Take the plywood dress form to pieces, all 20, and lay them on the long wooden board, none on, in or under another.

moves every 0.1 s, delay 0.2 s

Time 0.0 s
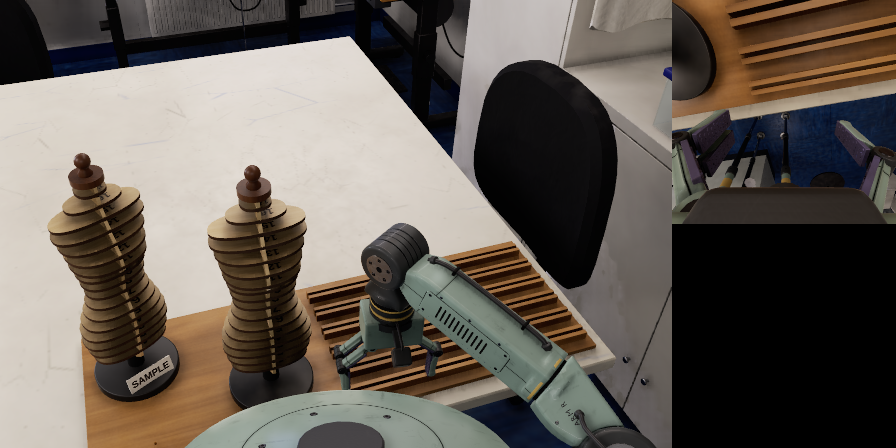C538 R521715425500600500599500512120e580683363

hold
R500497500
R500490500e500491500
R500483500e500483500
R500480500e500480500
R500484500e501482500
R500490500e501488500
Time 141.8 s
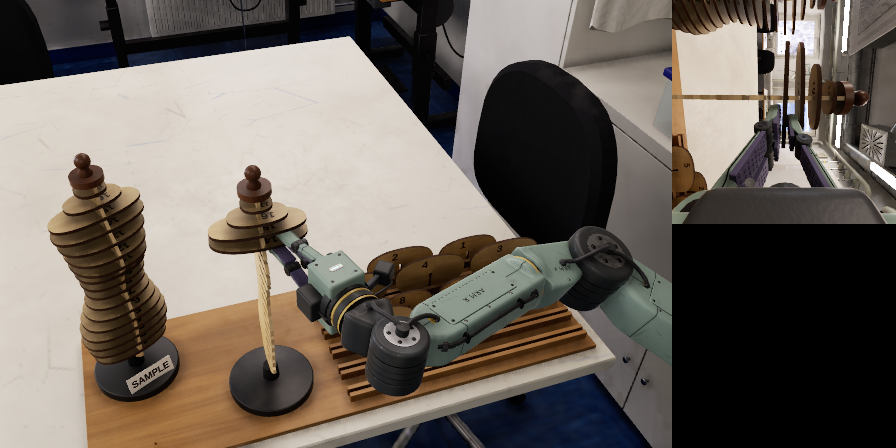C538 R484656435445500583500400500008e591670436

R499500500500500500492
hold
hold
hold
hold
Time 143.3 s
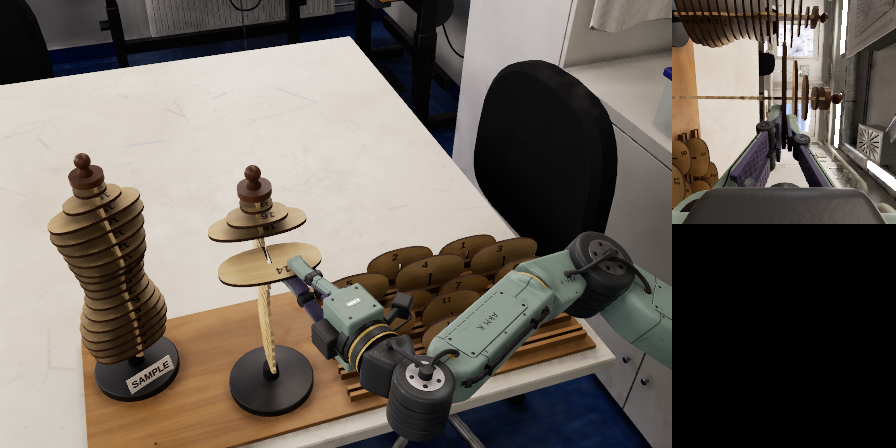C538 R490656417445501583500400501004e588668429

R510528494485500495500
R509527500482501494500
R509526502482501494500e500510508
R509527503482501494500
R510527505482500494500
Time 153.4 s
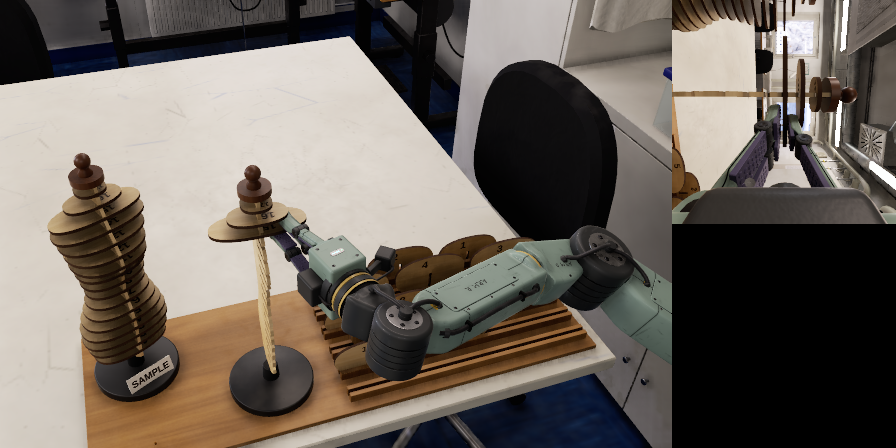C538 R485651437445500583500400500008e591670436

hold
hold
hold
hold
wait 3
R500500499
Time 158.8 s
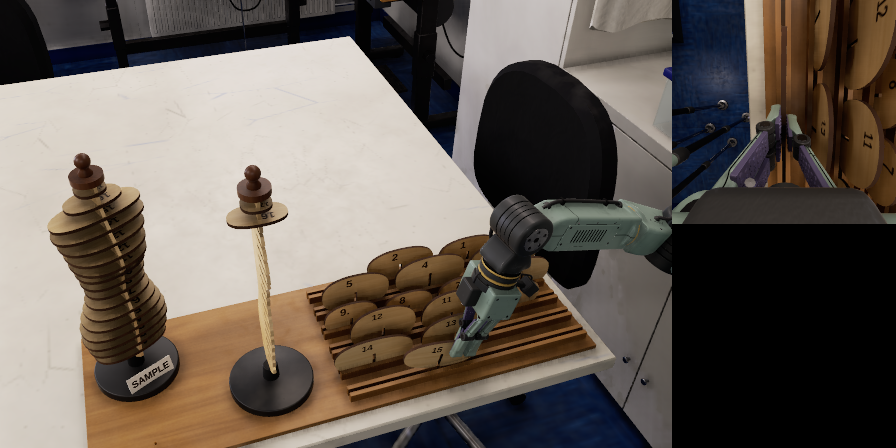C538 R553721446475597493470500595005e646695481

R501502496
R500505499
R500505500
R500503501
R499503504
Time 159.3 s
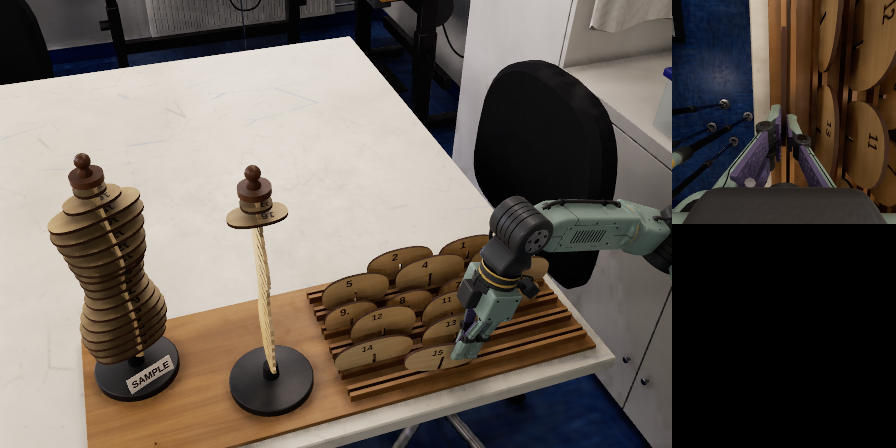C538 R553721444475597492470500595004e646695481

R498503507
R497503508
R497504508
R499504504
R500507502
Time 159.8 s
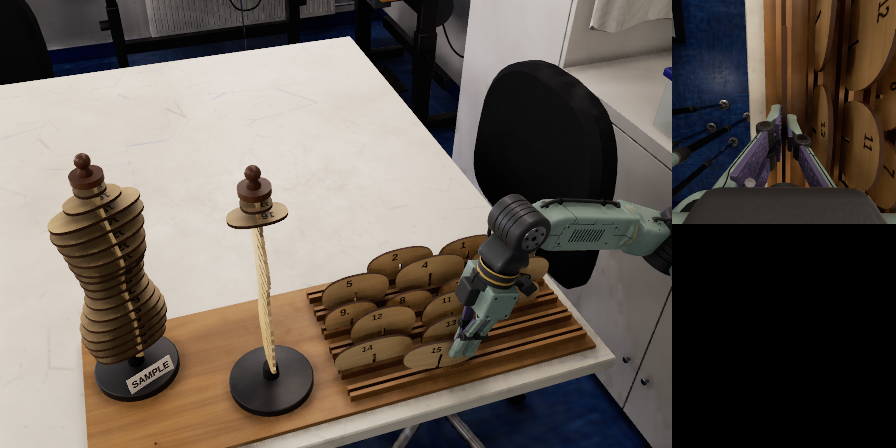C538 R553722446476597491470501595004e646696481

R500510499
R501509498
R501505498
hold
hold
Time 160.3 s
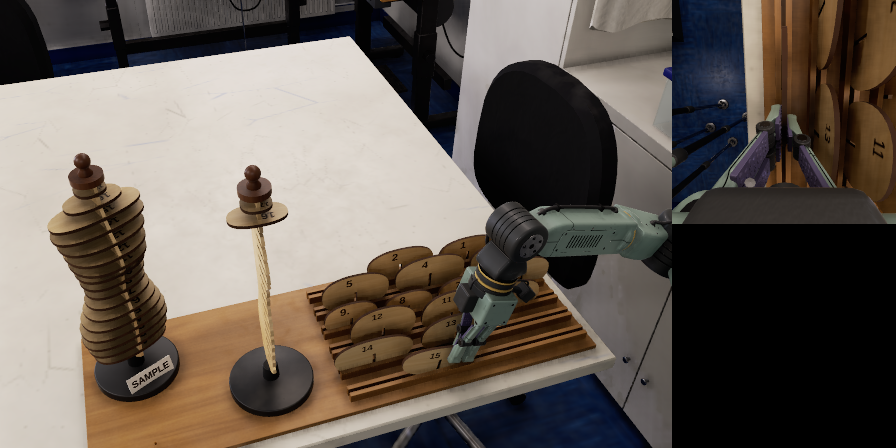C538 R553725446475597493470500595004e647698481

R500501500500500500514
R500501500500500500506
hold
hold
R501498500
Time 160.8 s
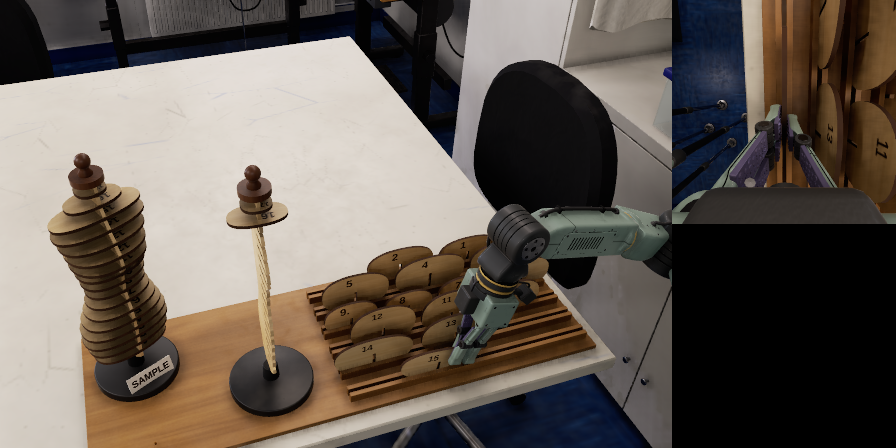C538 R553725446475597493470499595012e647698481

R503490501e503492500
R504479502e502485499
R497468502504500501500e494476496
R488464502509500503500
R479468499513500504500
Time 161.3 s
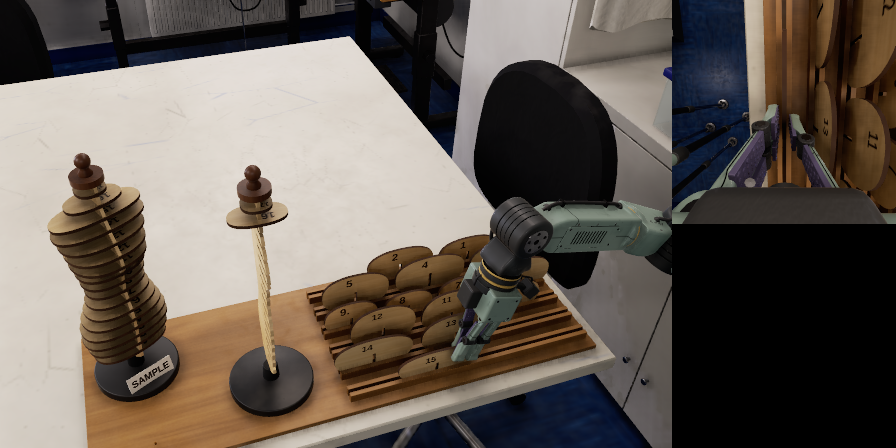C538 R554719446475597494470499595012e647691481

R472475496516500505500
R468479494518500506500
R468480493518501506500
R469479492518501506500e475470479
R470478491518500506500e476471477
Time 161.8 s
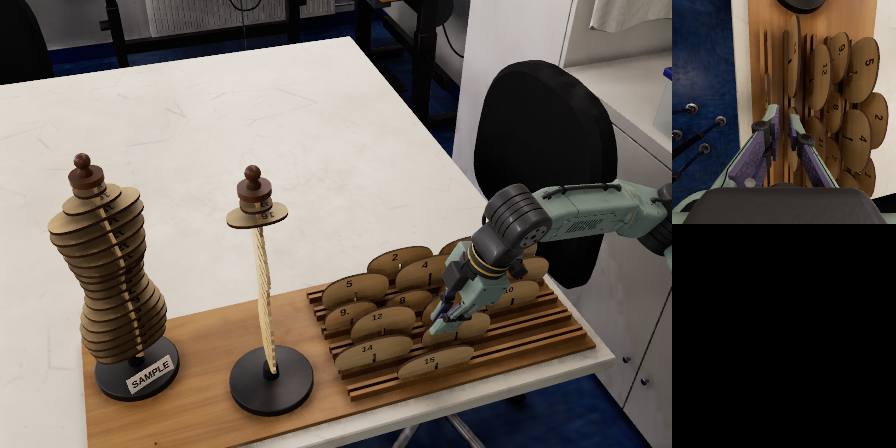C538 R540703445467592520472470591012e633675473

R470477490518500506500e476474476
R470477490519500506500e472483477
R471477490518500506500e471492478
R472476489518500507500e473491476
R474475489518500506500e474495477
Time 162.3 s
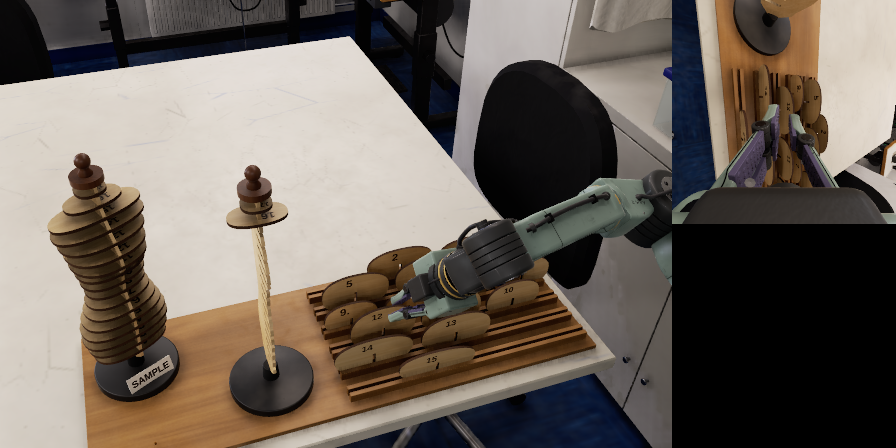C538 R523691440459577550476439575012e618664460

R475474488518500506500e474496476
R475474488518500506500e477494475
R476472488519500506500e478497475
R478472488519500506500e479499476
R478471487519500506500e480501476
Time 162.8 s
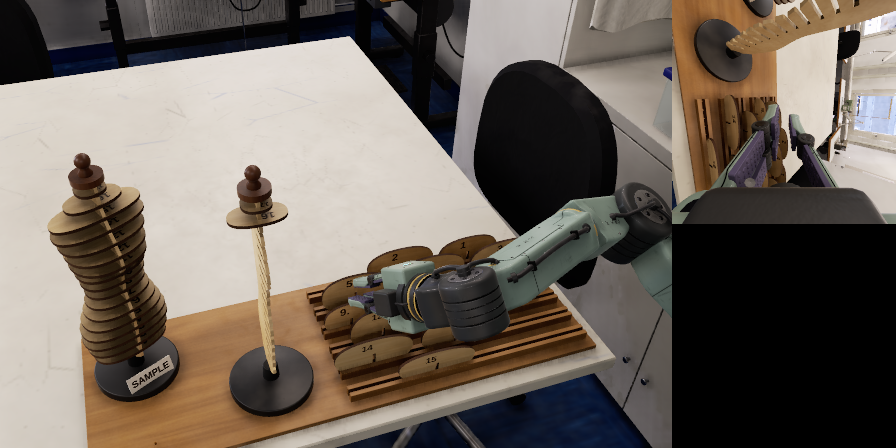C538 R509676434452551572484415550012e604661447

R479469487518500506500e482501477
R481469487518500506500e483504479
R482467489518500507500e484507482
R482467491518500506500e485510484
R483470497514500504500e487512488
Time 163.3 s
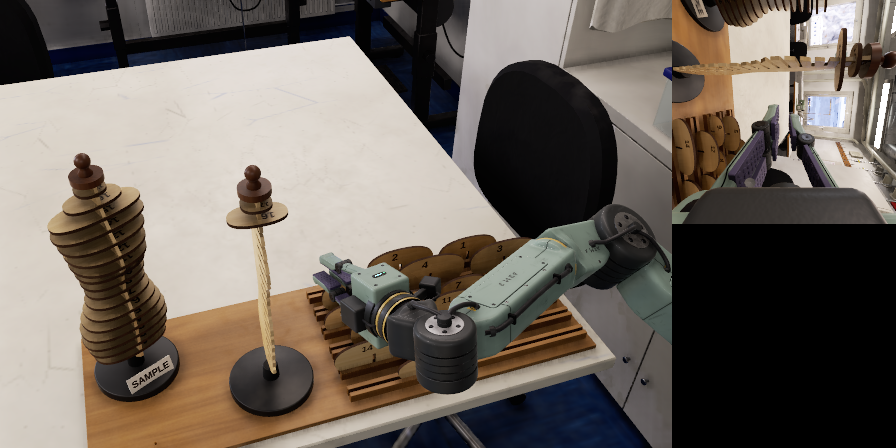C538 R498659427449519584494402518012e594663434

R484475502509500503500e490512492
R489485505505499502500e494508497
R494496504
hold
hold
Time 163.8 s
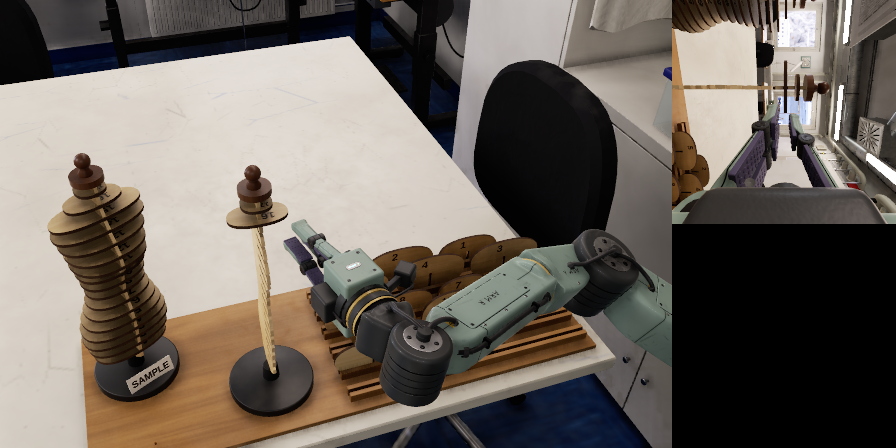C538 R490646426449500586500400500012e589667430

hold
R495500508500500500497
R491500516
R488501520
R488501519
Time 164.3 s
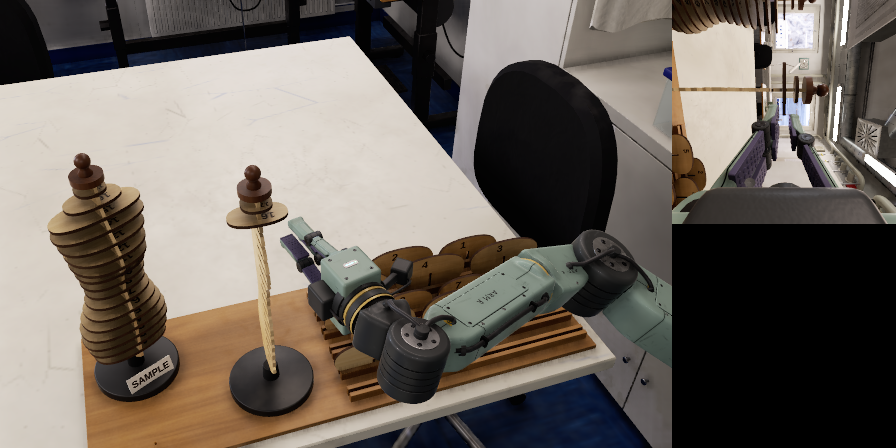C538 R488646430449500586500400500008e589668430

R489500517
R492500513
R495500508
hold
hold
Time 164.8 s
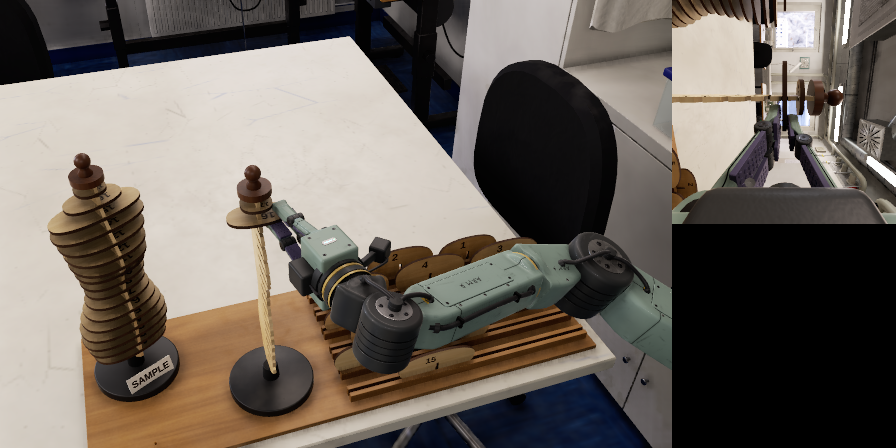C538 R483647438449500586500400500008e589669431

hold
R500500500500500500492
hold
hold
hold
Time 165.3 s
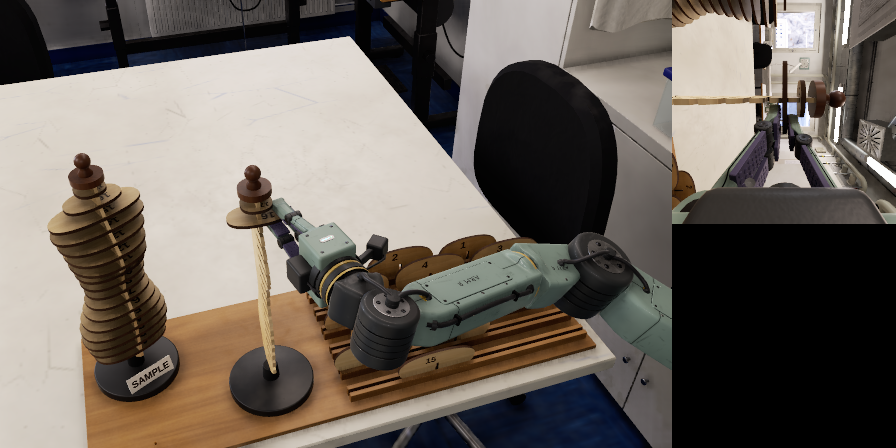C538 R483646438449500586500400500005e589669431

hold
hold
R501500498
R504500489
R508500477
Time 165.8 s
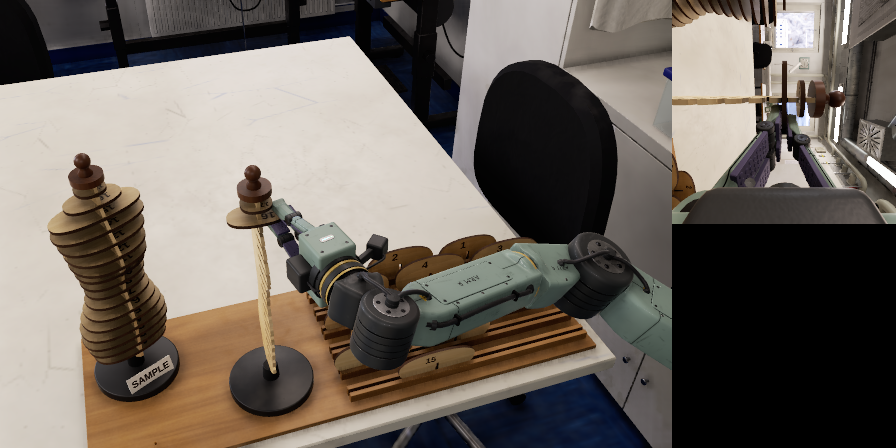C538 R483646438449500586500400500004e589669431

R512500466
R515501461499500500500e497493487
R519505465494501498500
R523512474489501496500
R523520484485500495500
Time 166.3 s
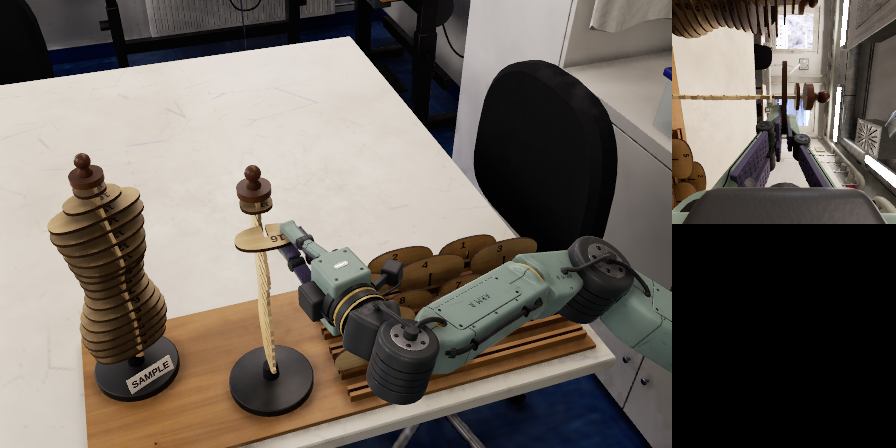C538 R489647423448501586500400501004e587667426

R521524495483501494500
R518526502483501493500e504503511
R518528504482501493500e510494514
R517528506481501494500e512491516
R516528507481501494500e511496517
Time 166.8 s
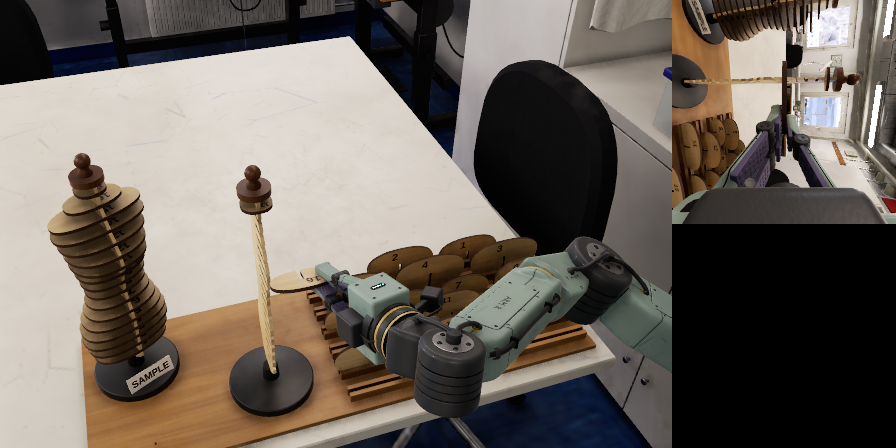C538 R500659417450530581490405529004e590668431

R515529507482500493500e510502519
R514529508482500493500e508508519
R513527509482501494500e507512519
R512528509482501494500e509511520
R512529509482500494500e514506522
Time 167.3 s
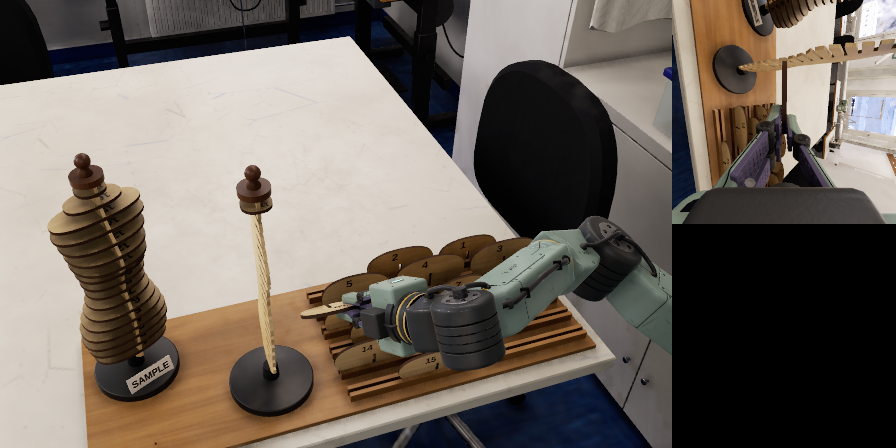C538 R509674421456561566481422559004e595670442

R512529509482500494500e518501522
R511527509482500494500e519499521
R511528509482500493500e517507521
R511529509482500493500e513514520
R510529510482500494500e515514520
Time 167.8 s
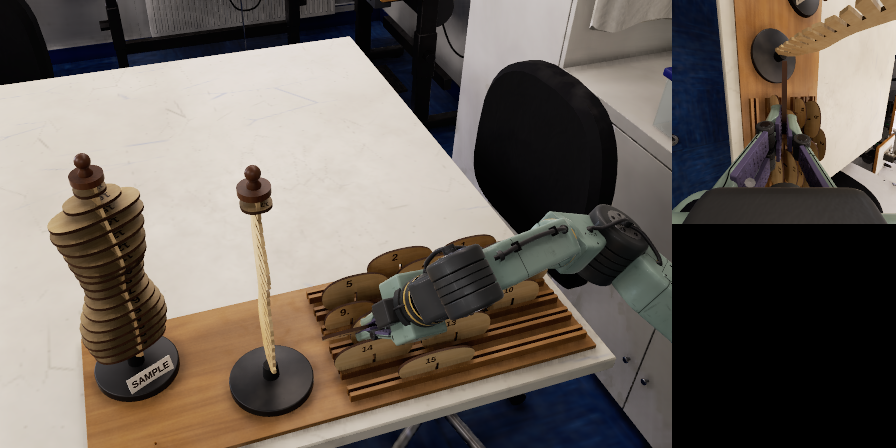C538 R515690426464583542474448582004e604673454

R509528510482500494500e514516519
R509529510482500494500e514517518
R508530510483500494500e513517516
R508530510484500494500e512521515
R506530510487500496500e509524513
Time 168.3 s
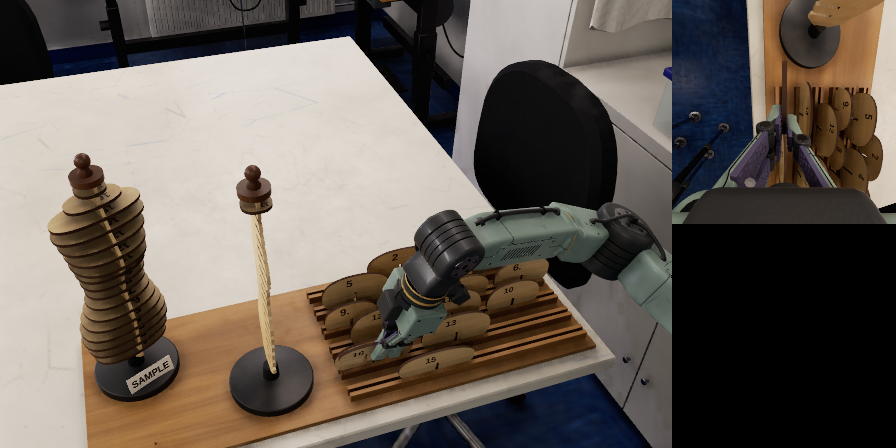C538 R521706431474596511470482594004e612682464

R503530509491500497500e507523510
R501523505
R500514503
R499507503
R498502505
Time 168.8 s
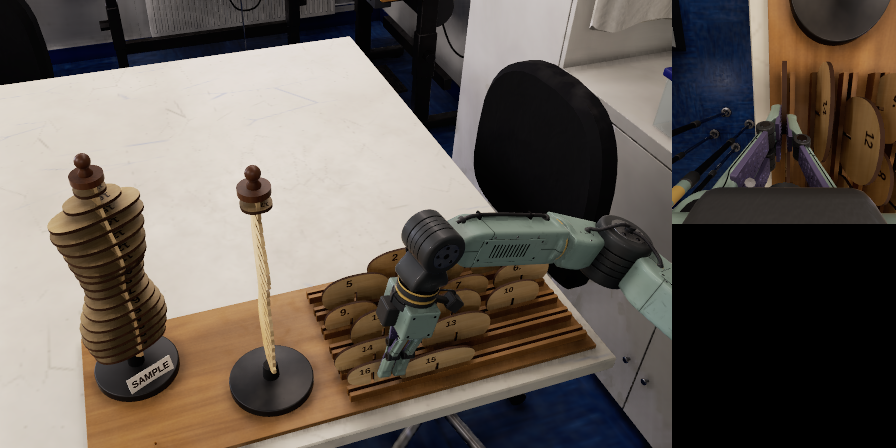C538 R523721435480598493470500595004e615691468

R498501507
R498501506
R499503504
R500505502
R500508500
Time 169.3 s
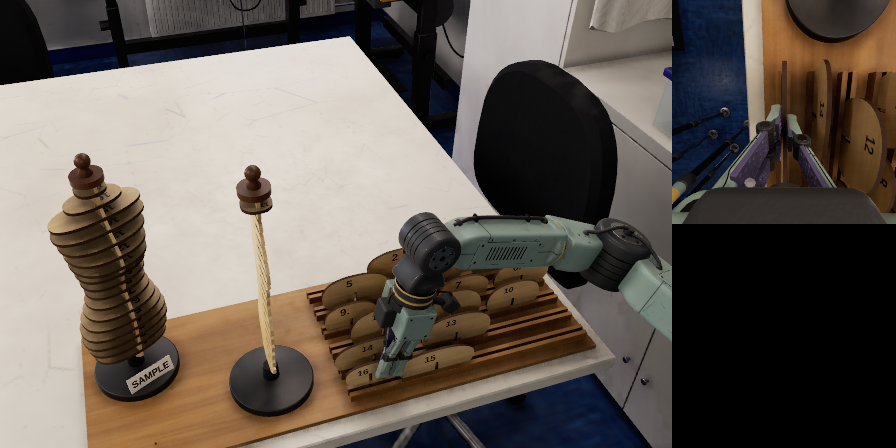C538 R522722437480598493470501595004e615692468

R501510499
R501507499
R500506499
hold
hold
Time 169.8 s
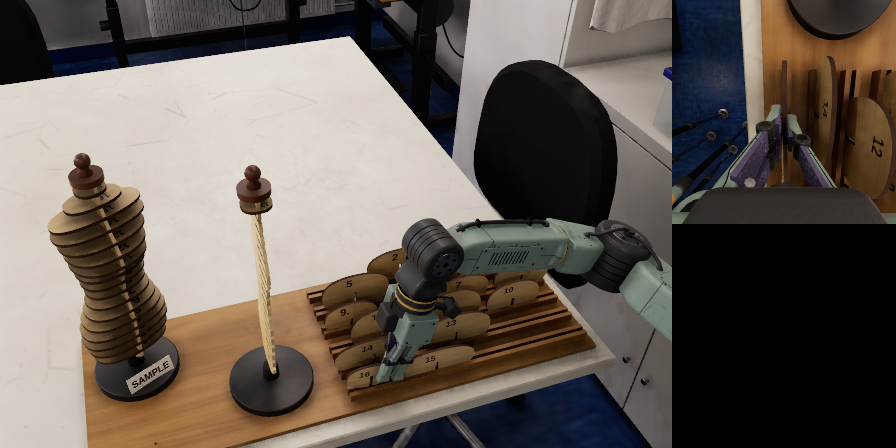C538 R523724436479598494470499595004e616694469

R500503498
R500503497
R500503496
R500503496
hold
R500501498499500500500
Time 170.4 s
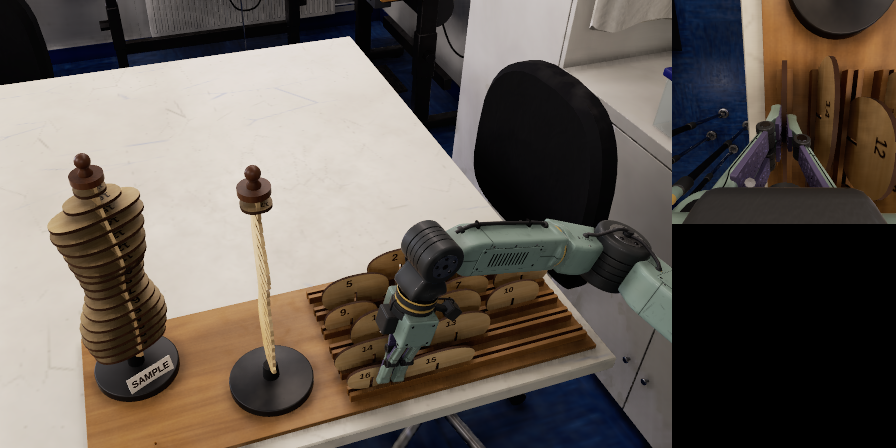C538 R522725436480598495470499595004e615694469

R500501500
R500501501
hold
hold
hold
